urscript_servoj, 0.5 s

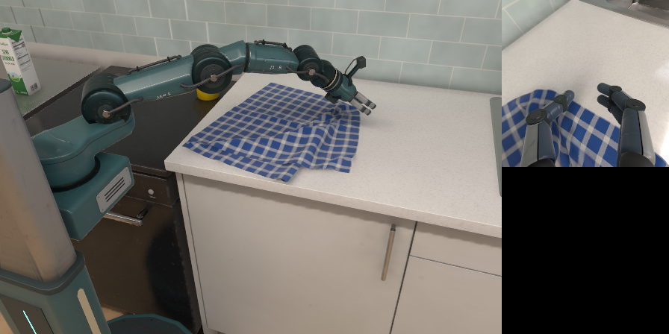R joints 16 39 72 31 8 27 82, 576 -550 139, 50 -59 -64, -78 -62 -3, 30, tips 0 -22 122, 10 23 123, -10 23 123. Torso joints 694. Camera -503 -665 699, 75 31 -58, 36 -93 -4
servoj([0.2718, 0.6843, 1.2534, 0.5420, 0.1469, 0.4723, 1.4260])
rq_move(182)
set_thumb([0.000, -0.022, 0.122])
set_index([0.010, 0.023, 0.123])
set_middle([-0.010, 0.023, 0.123])
set_torso([0.694])

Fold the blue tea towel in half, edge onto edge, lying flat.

servoj([0.5059, 0.4803, 1.1473, 0.5204, 0.0344, 0.8858, 1.7451])
rq_move(173)
set_thumb([0.000, -0.024, 0.123])
set_index([0.010, 0.024, 0.123])
set_middle([-0.010, 0.024, 0.124])
